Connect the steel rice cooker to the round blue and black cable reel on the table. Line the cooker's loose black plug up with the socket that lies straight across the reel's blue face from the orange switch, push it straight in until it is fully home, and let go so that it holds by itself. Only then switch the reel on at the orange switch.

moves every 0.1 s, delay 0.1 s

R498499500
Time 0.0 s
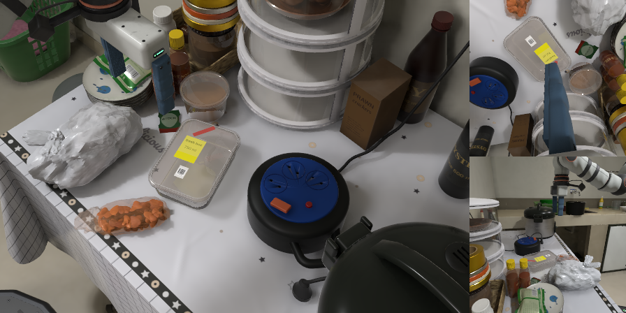C553 R456641395500600500428500569096e406607357

R499500499
R503502497501497499500
R510505493501493497500
R518507487501489495500
R524509481502484494500
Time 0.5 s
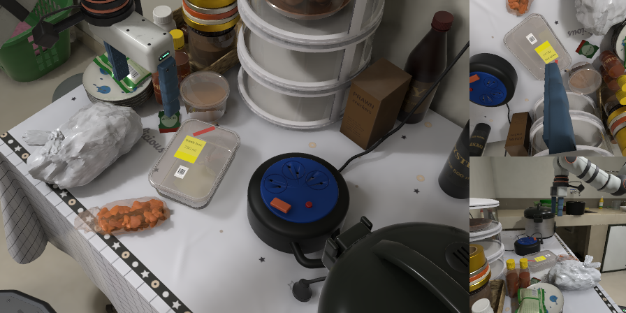C553 R460642393502600501423501563096e408609354

R530510475502479492500
R536509470501475489500
R540507466499471487500
R542504462496467484500
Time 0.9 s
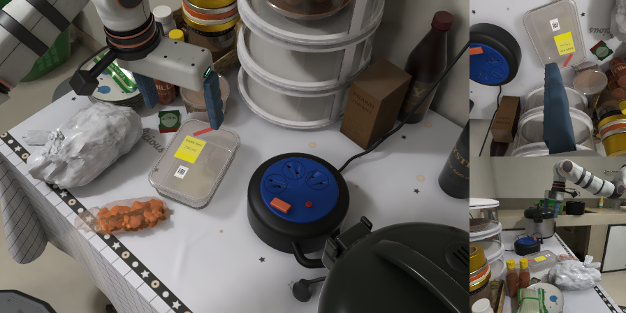C553 R477647380516599506405514527096e414613341

R543499459494464482500
R543493458492461481500
R541487459488458480500
R538482461485457478500
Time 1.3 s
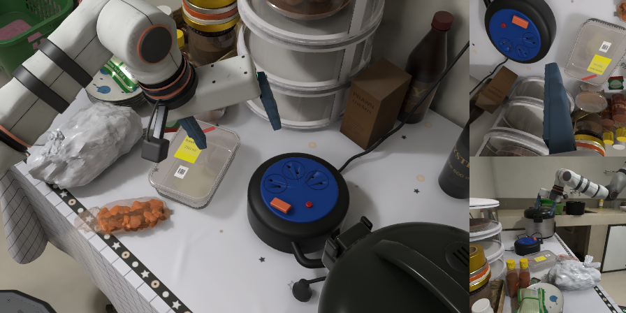C553 R494646364535593509410536476096e421615322

R533477466483457478500
R528474472480458479500
R523473478479460480500
R518473484479462482500
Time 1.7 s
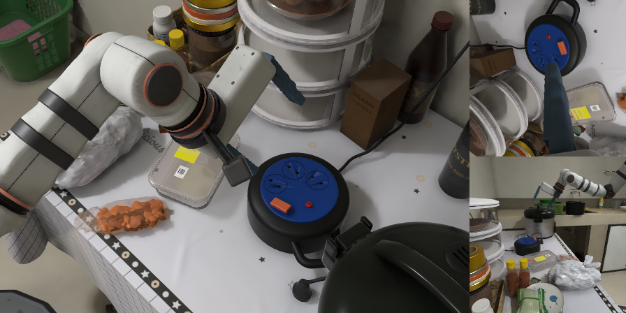C553 R509634349557580516467540414096e425611303

R514474490479465484500
R510477494481469485500
R506480498483473487500
R503484500486479490500
